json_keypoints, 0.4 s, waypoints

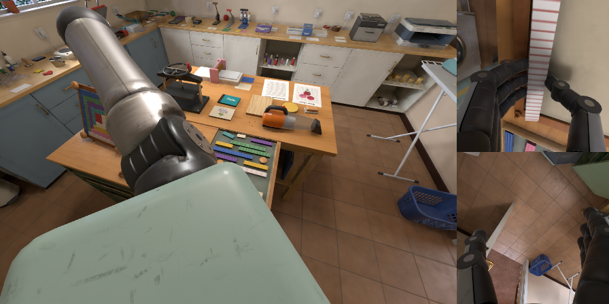R 389 -358 443, 0 0 -100, 0 100 0, 126, tips 0 -75 145, 23 74 147, 0 74 147, -23 74 147. L -69 588 40, -20 -23 -95, 60 74 -31, 21, tips 0 25 145, 23 -14 146, 0 -14 146, -23 -14 146. Base. Head 64 52. Camera 84 68 727, 27 55 -79, 90 -44 0
{"right": {"points": [389.3, -357.8, 562.7, 389.1, -430.7, 442.7, 389.1, -284.6, 442.8], "thumb": [0.0, -75.3, 145.1], "index": [23.0, 73.6, 146.7], "middle": [0.0, 73.6, 146.7], "ring": [-23.0, 73.6, 146.7]}, "left": {"points": [-44.2, 615.7, 154.5, -56.4, 602.7, 34.1, -81.1, 572.5, 46.8], "thumb": [0.0, 25.0, 144.6], "index": [23.0, -13.7, 146.5], "middle": [0.0, -13.8, 146.4], "ring": [-23.0, -13.8, 146.3]}, "base": [0.0, 0.0, 0.000], "head": [1.113, 0.906]}

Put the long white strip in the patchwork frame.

{"right": {"points": [389.4, -357.5, 562.9, 389.3, -430.4, 442.9, 389.3, -284.3, 443.0]}, "left": {"points": [-40.0, 611.9, 145.9, -56.7, 593.4, 27.9, -72.3, 574.3, 35.9], "thumb": [0.0, 15.0, 141.9], "index": [23.0, -8.5, 144.7], "middle": [0.0, -8.1, 144.5], "ring": [-23.0, -8.3, 144.2]}, "base": [-0.1, 0.1, 0.000], "head": [1.112, 0.906]}
